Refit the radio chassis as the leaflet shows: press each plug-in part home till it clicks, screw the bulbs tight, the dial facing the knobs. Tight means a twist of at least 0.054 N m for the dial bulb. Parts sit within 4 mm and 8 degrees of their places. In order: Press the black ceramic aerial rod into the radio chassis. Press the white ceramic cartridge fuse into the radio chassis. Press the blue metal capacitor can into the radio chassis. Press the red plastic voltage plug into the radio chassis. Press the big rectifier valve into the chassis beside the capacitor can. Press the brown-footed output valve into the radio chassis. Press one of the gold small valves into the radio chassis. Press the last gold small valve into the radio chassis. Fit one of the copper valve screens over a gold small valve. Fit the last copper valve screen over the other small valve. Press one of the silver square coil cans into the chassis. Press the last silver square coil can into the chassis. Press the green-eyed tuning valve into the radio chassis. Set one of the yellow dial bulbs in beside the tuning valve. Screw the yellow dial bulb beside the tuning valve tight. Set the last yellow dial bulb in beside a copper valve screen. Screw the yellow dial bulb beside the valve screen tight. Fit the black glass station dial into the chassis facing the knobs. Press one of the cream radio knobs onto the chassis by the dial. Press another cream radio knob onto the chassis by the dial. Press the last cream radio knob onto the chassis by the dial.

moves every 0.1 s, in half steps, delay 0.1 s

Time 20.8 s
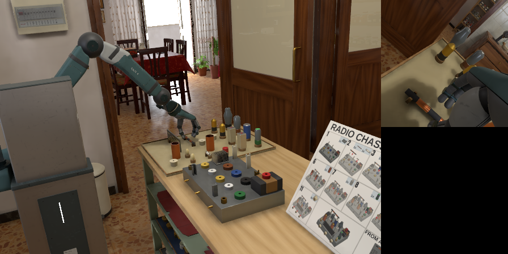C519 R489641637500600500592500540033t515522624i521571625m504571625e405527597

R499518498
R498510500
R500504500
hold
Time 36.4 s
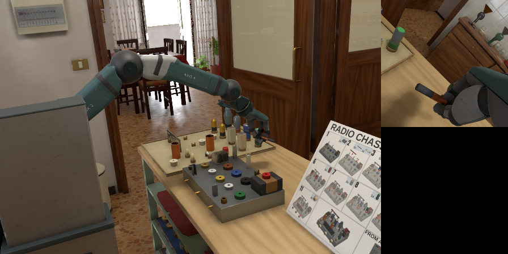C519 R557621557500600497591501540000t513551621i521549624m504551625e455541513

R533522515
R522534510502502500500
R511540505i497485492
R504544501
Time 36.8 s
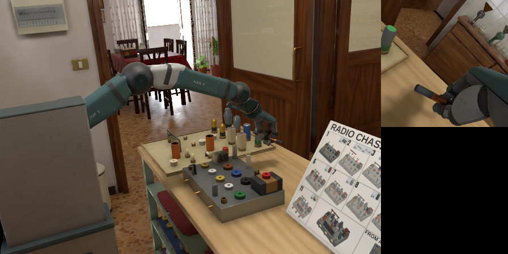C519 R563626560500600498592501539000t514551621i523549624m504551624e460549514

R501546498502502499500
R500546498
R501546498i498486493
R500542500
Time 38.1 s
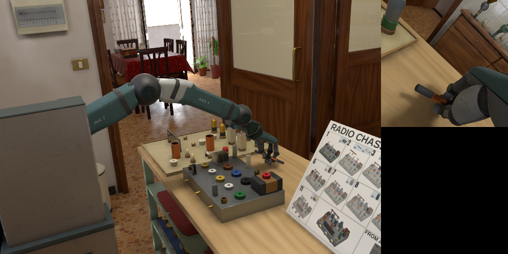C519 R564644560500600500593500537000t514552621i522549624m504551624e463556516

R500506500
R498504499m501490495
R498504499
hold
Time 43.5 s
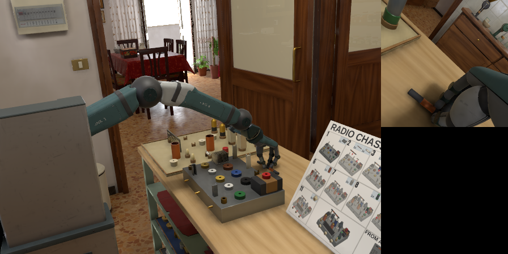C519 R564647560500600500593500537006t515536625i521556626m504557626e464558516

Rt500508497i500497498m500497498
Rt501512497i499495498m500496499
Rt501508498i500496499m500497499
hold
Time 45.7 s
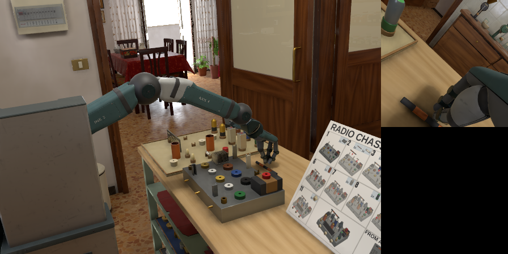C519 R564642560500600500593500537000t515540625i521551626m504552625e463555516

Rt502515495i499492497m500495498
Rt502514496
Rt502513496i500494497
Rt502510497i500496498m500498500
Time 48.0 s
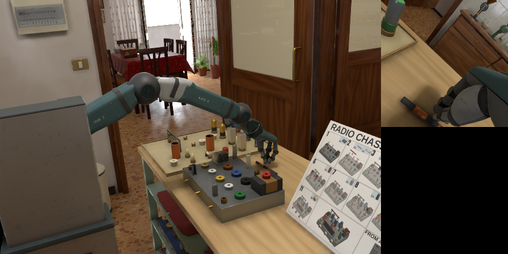C519 R564642560500600500593500537000t514541625i521549625m505550625e463555516

Rt501506498i500499499
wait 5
Rt502506498
hold
hold
Rt502507498i499498499
Rm500499499
Ri500499500
Rt502503499i500503500m499503500
R499502502t501494500i500511502m499510501
R499504502t501488500i501513500m500515502
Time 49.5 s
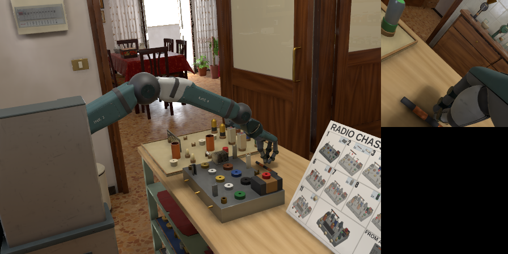C519 R564642560500600500593500537000t514541625i521550626m504552625e463555516

R498506501t501488500i500514500m500512500
R498508501i500510499
R500510502i500506499
R500512502
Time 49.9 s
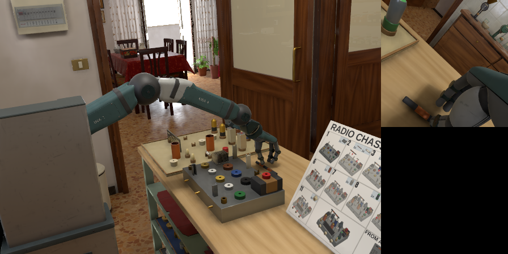C519 R563644561500600500593500537021t515529625i521564626m504565625e463556516

R500512500
R498508499
R498506500
R499504502
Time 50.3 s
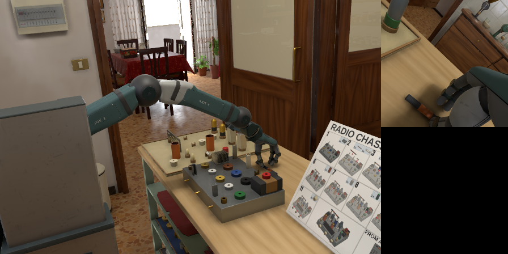C519 R563646561500600500593500537022t515528625i521566625m504565625e463557516

R500504500
hold
R500500500
hold
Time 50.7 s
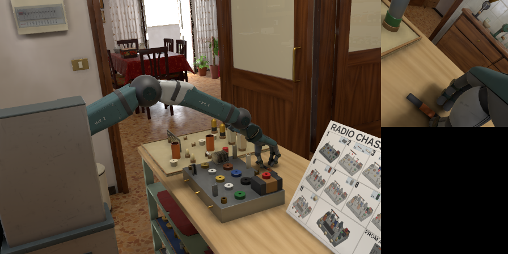C519 R563647561500600500593500537022t515528625i521566625m504565625e463557516

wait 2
R500500500
R500502500
R500504500
hold
R500502500
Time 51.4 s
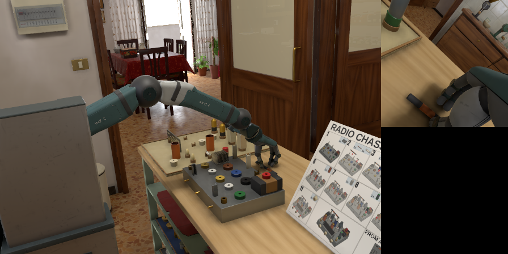C519 R563647561500600500593500537022t515528625i521566625m504565625e464558516

R500502500
R500504500
hold
hold
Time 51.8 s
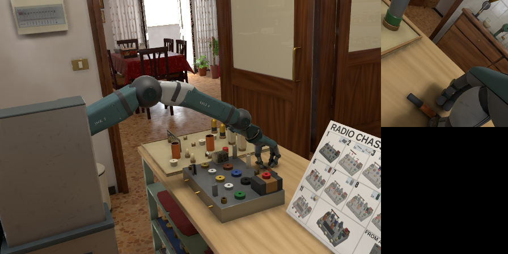C519 R563647561500600500593500537022t515528625i521566625m504565625e464558516

Rt500502500i500496500m500496500
hold
Ri500496500m500495500
Ri500496500m500495500
Ri500496500m500495500
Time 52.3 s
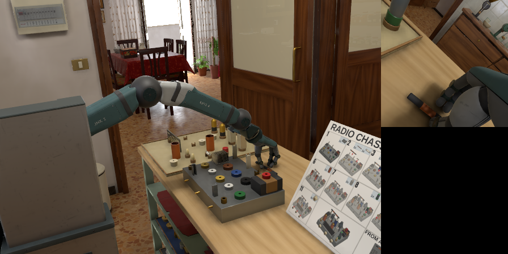C519 R563647561500600500593500537017t515529625i521561625m504561625e464558516

Ri500496500m500495500
Ri500496500m500495500
Ri500495500m500495500
Ri500495500m500495500
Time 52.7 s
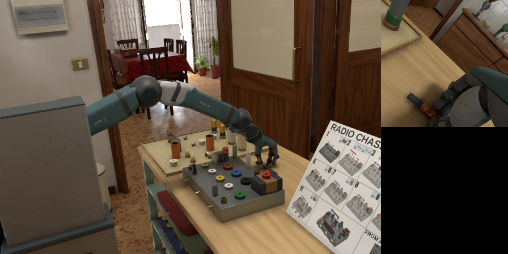C519 R563647561500600500593500537012t515529625i521556625m504554625e464558516

Ri500495500
Rt501506499i500499499m500500499
Rt501509498i499498498m500500499
hold
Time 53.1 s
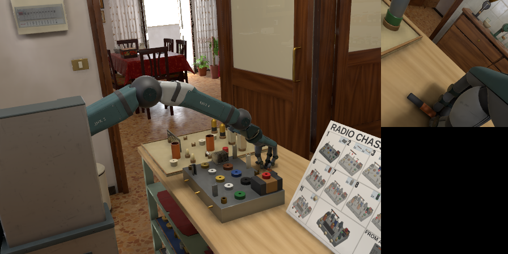C519 R563647561500600500593500537006t515530625i521552625m504552625e464558516

Rt500507498i500497499m500496498
R500502500m500496499
Rt500506499
Rm501496499
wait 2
Rt500503499i500499500m500498499
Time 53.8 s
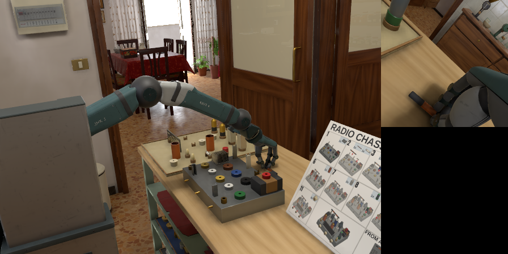C519 R563647561500600500593500537005t515532624i521551625m504552626e464558516

Rt500500499i500501500m499500500
R498500500t500498500i500502500m499502500
Rt500496500i500504500m500504500
R500496500t500490500i500514500m500512499
R500490500t500493500i500513501m500513500
R499486498t500498500m500512500
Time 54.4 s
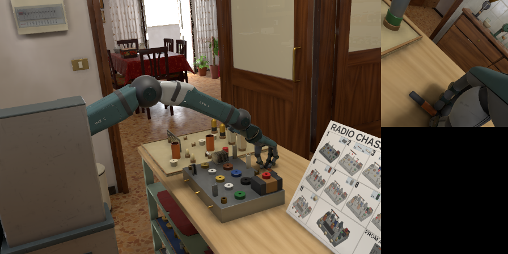C519 R563647561500600500593500537020t515525624i521560625m504560625e463557516

R497486497t500502500m501505500
R497488497i500502500
R496490499t500502500
hold
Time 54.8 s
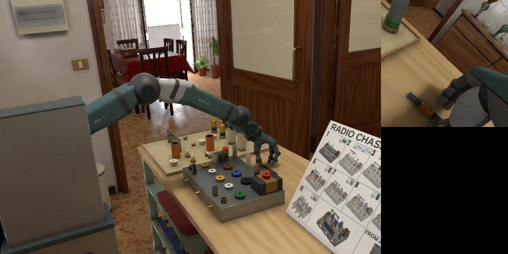C519 R563644560500600500593500537027t515525624i521567625m504567625e463555516

hold
hold
hold
Rt500496501i499506502m500496498
Rt500484502i498518502m500484486
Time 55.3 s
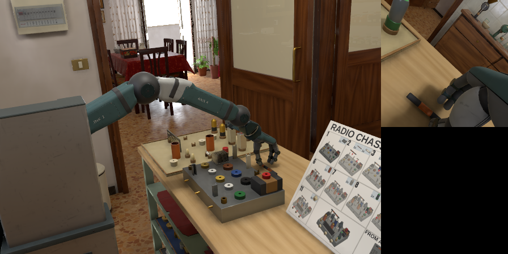C519 R562644560500600500593500537027t515526625i521569626m505567624e462555516

Rt500471501i496529500m501477469
Rt500468498i495530497m502482457
Rt500477496i496520496m501493467
Rm501499483
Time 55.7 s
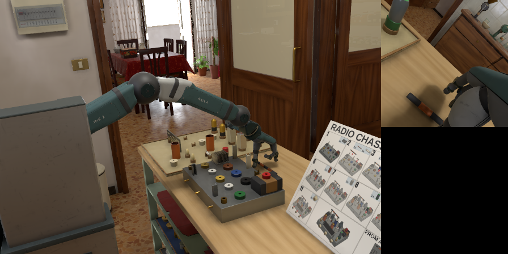C519 R562644560500600500593500537065t515493624i516604625m506543581e462555516

Rm500501494
Rm500500497
hold
hold
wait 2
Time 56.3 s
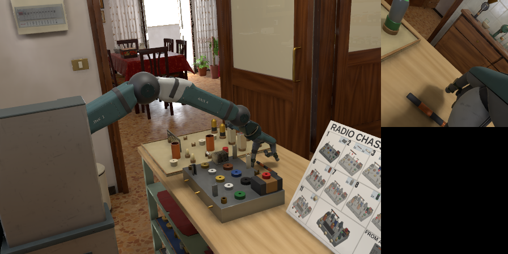C519 R562644560500600500593500537069t515488623i516601625m506543574e462555516

Rt500508502i499497500
Rt501516500i500489500
Rt501517497i500491500
Rt500513492i500494498
Rt500513484i500492488
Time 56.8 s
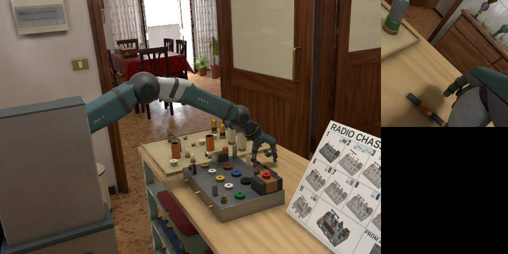C519 R562644560500600500593500537045t516507620i515590626m506543574e462555516

Rt500511486i500489482
Rt501512491i501490485
Rt501510496i501491492
Rt501510499i501490498
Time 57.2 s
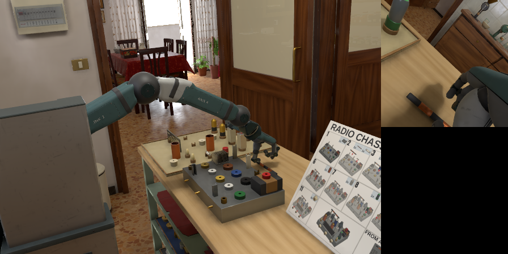C519 R562644560500600500593500537023t517521607i516576608m506543574e462555516

Rt501506500
Rt499498499i500499499
Rt499495500i500497500
Rt500499500i500496500
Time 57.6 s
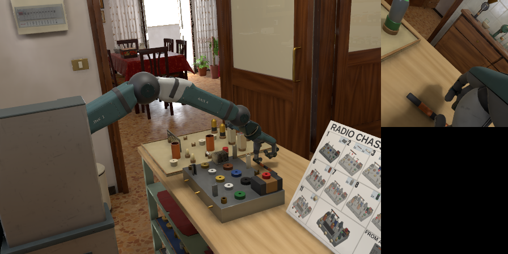C519 R562644560500600500593500537018t516524606i517570607m506543574e462555516

Rt501502500
Rt501504500i500498500
Rt500501500i500499500
Rt500504499i501495498m500500498
Rt500500499i500499500m500501500
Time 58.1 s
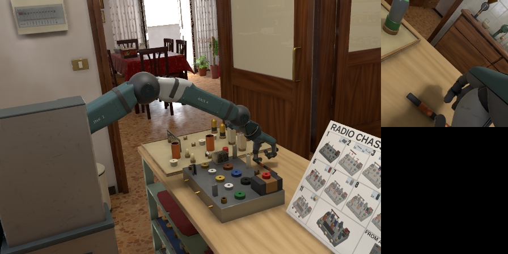C519 R562644560500600500593500537013t517526606i517566608m506543574e462555516

Rt500504499i500496499m500500499
Rt500501501i499502501m500500501
Ri500502501m500500501
hold
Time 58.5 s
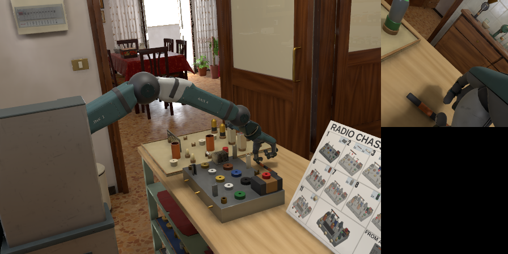C519 R562644560500600500593500537009t517529606i518564607m506543573e462555516

Ri500501500
hold
R501502498
R501504496
R501506494
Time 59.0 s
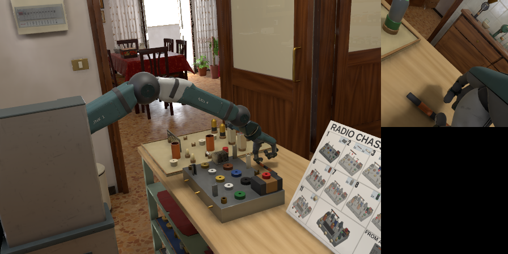C519 R563644560500600500593500537011t517529607i518565608m506544574e463555516

R502510494
R501514494
R501516494
R502516494
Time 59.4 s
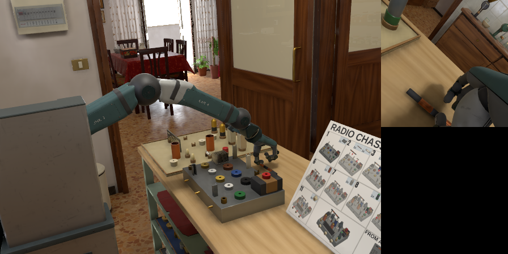C519 R563647559500600500593500537011t517529607i518565608m506544574e463556515

R500516498
R500516500500500500500
R500512500
R500508500
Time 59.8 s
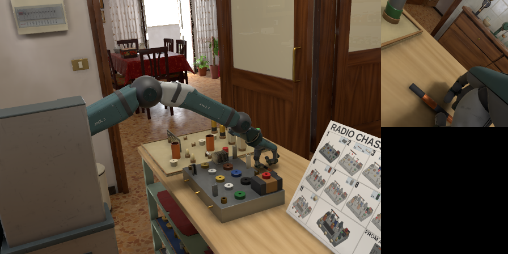C519 R563650558500600500593500537011t517529607i518565608m506544574e464558515

R500506500
R500504500
hold
hold
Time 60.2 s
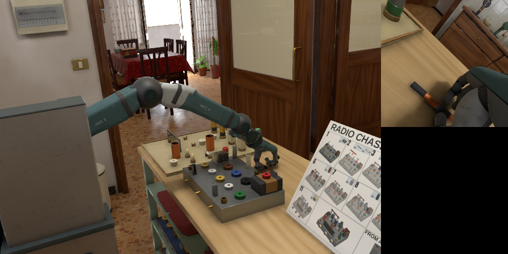C519 R563651558500600500593500537011t517529607i518565608m506544574e464559516

R498502500
hold
R500502500
R500502500
R500504500
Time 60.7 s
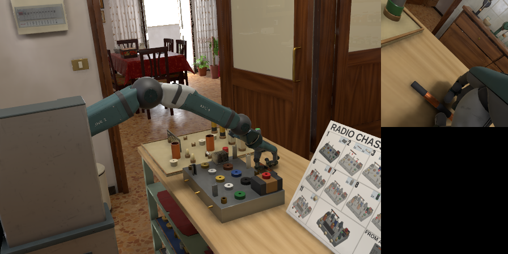C519 R563652558500600500593500537011t517529607i518565608m506544574e464559516

hold
R500502500
R500502500
R500504500
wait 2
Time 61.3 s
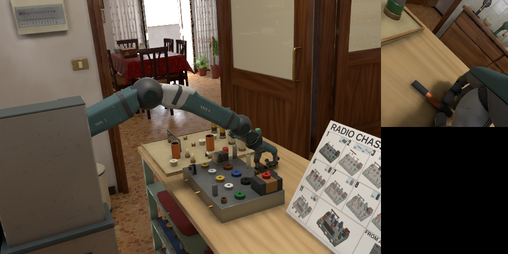C519 R563652558500600500593500537011t518528606i518565607m506544574e465560516

Rt501499500
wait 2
Rt500505500i500496501
hold
Ri500496500
Ri500495500
Rt500501500
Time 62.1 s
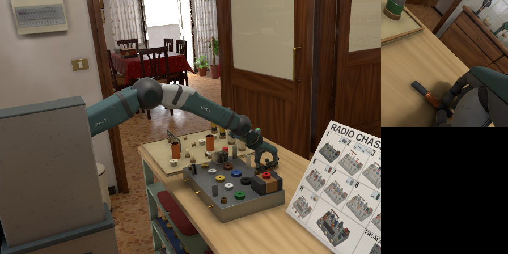C519 R563652558500600500593500537004t517533606i518561607m506544574e465560516

Rt500499500i500496500
Rt500497500i500496500
Ri500496500
Ri500496501
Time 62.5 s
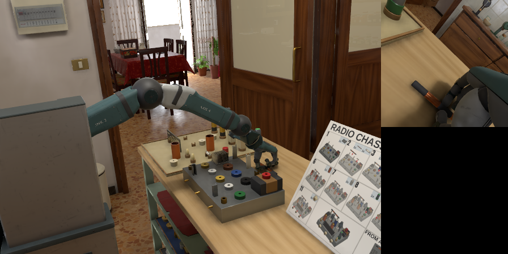C519 R563652558500600500593500537004t517531606i519556607m506544574e465560516

Rt500499500i500496500
Ri500496500
Rt500502499i500499499
R498500499t501505499i501498499m500500498
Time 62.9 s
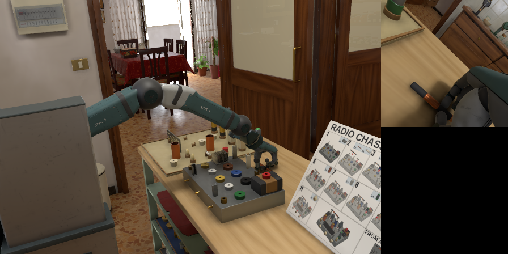C519 R563652558500600500593500537003t517531606i519553607m506543574e465560516

R498492500m500500497
R500484500i500497499m500500497
R500480500t500503499i500495498m500500497
R500480500t500503499m500500497
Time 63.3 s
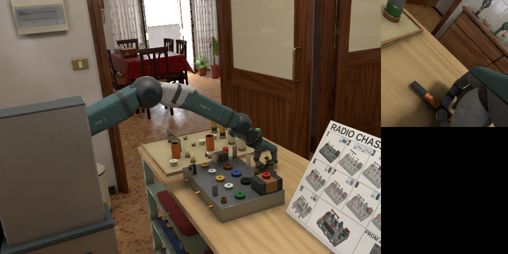C519 R563650558500600500593500537000t518534606i519554608m506544570e464558515

R500480500m500500497
R500484500t500504498m500500497
hold
Rm500500497
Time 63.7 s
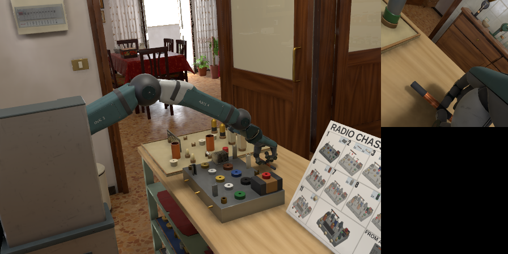C519 R563647558500600500593500537000t518534607i519553608m506544567e463556515

R500500500
Rm500500497
R500496500
R500490500
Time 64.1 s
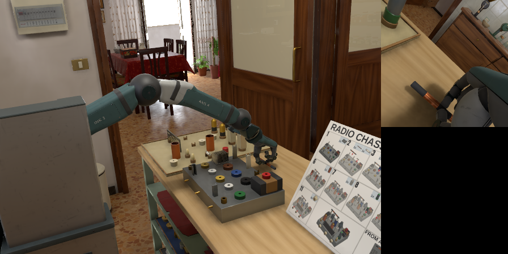C519 R563647558500600500593500537000t518534607i519553608m506544564e463556515

R498480499m500501499
R498470500
R500462500
R500456500
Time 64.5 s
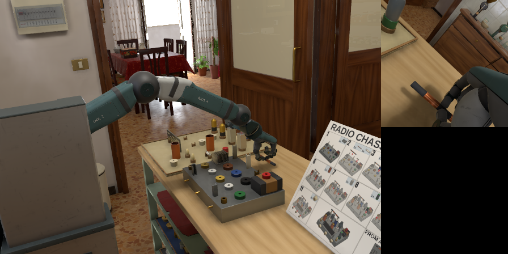C519 R563641558500600500593500537000t518534607i519553608m506545563e462553515

R498452500500502502500
R498448499
R495450497
R491450496500500500500
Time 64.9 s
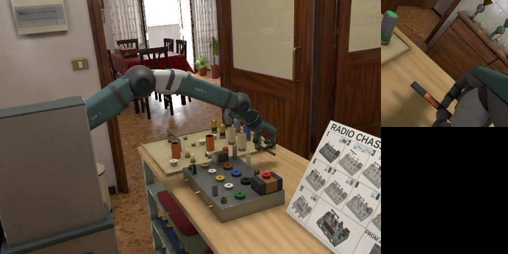C519 R562630558499600500593501536000t518534607i519553608m506545563e459548514

R482454491
R472460489
R463470484
R457480483
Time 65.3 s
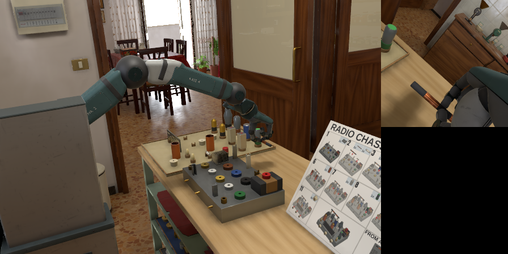C519 R557622556500600500593500536000t518534607i519553608m506545563e454539511

R453488482498498501500
R453492482
R453496482t499503498i501495497
R453498482
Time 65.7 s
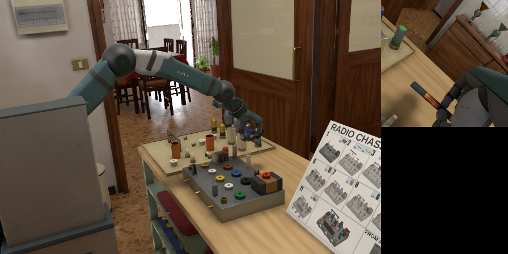C519 R547620552500600499593501537000t518534606i519553608m506545563e447530509

R457502483
R468510488
R481516493
R491518496
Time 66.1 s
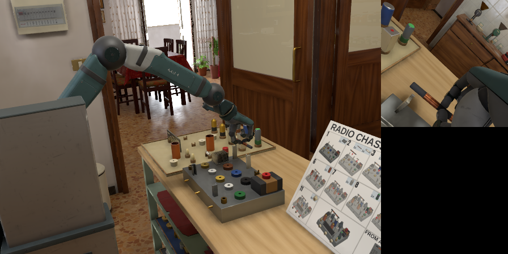C519 R540622549500600499593501537000t517534606i519553608m506545563e443526507

R497514497
hold
hold
hold
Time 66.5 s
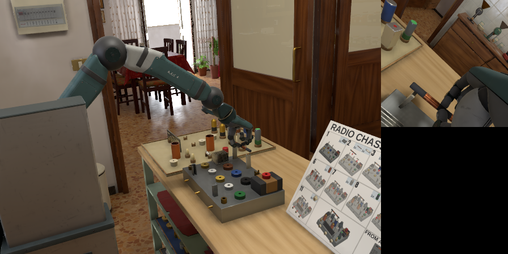C519 R539623548499600499593501537000t517534606i519553608m506545563e443526507

R500500500
R500502500
R500504500
R500506500
R500508500
hold
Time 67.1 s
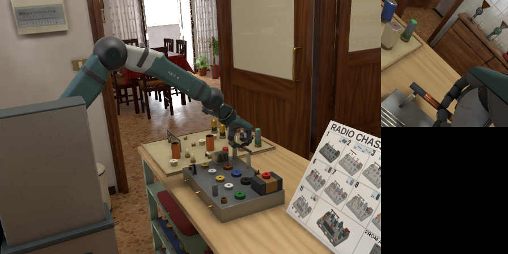C519 R539625548499600499593501537000t517534606i519553608m506545563e444527507

R500502500501498498500
R500502500
R500502500500500500500
R500502500
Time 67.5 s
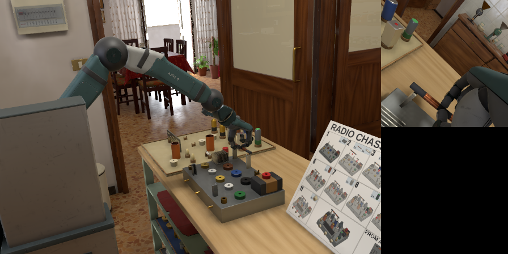C519 R539625548500600499593500538000t517534606i519553608m506545563e444527507

R500502500
R498502500
R498502500
R500502500
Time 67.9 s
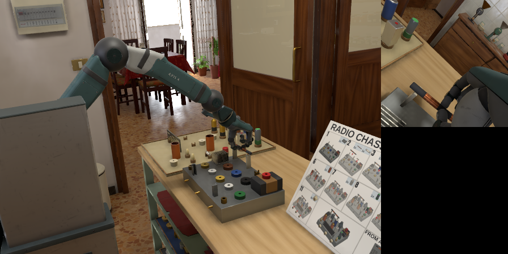C519 R539626548500600499593501537000t517534606i519553608m506545563e444527507

R502504500
hold
R500502500
R500504500
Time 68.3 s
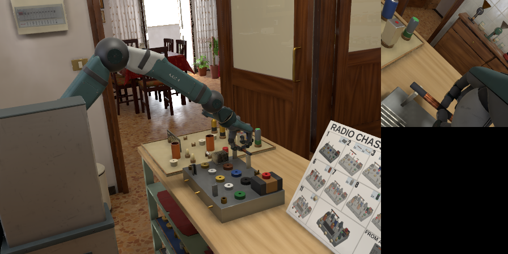C519 R539627548500600499593501537000t517534606i519553608m506545563e444527507

R499504502
R500500500
R500498500
hold
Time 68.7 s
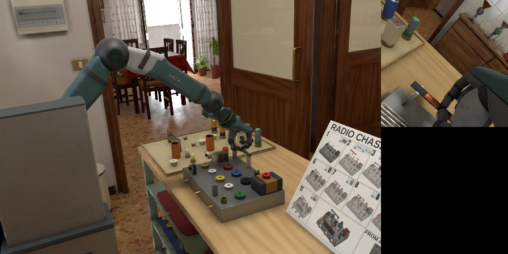C519 R539627549500600499593501538000t517534606i519553608m506545563e444527508

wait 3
Rt499502499
Rt500501500i501498499
Rt500499500i500501500
Rt500497501i499503500
Rt500495501i499505500
Rt499492498i498512499m500499505
Rt500493501i499510500m500499506
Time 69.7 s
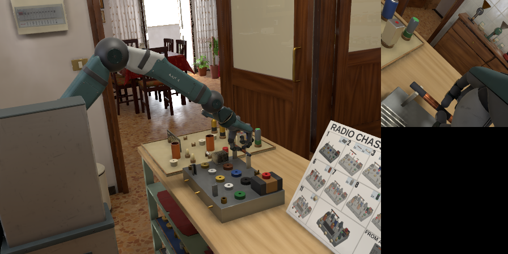C519 R539627549500600499593500537006t517530608i518558608m506545563e444527507

Rt500499499i499506500m500500507
Rt500502500m500500506
Rt500503499m500500505
hold
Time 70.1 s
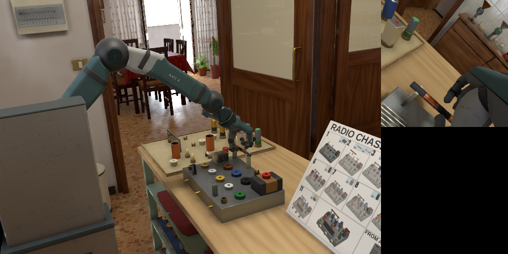C519 R539627549500600499593501537012t517527607i517566608m506544571e444527508

Rm500500502
hold
hold
R500494500
R500490500
